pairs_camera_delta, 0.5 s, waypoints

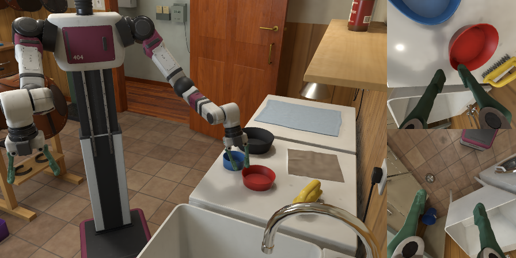R -443 125 867, -1 89 45, 94 -15 31, 100. L 183 140 1198, 23 96 14, 97 -25 7, 28. Camera 1594, 1 -89 -45

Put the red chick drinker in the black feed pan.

R: position x=+0 y=+1 z=+0 | L: position x=+11 y=+40 z=+20 grip=-18
